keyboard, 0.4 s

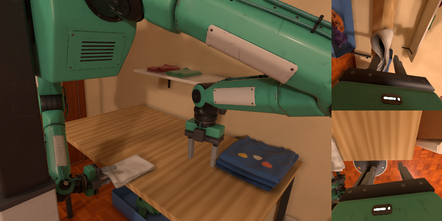R 129 362 620, 1 100 0, 83 -1 -56, 66. L -200 551 797, 69 15 71, 11 -99 10, 40. Base. Camera 584, 1 32 95, 100 -4 0

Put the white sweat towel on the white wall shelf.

L> f2 x16
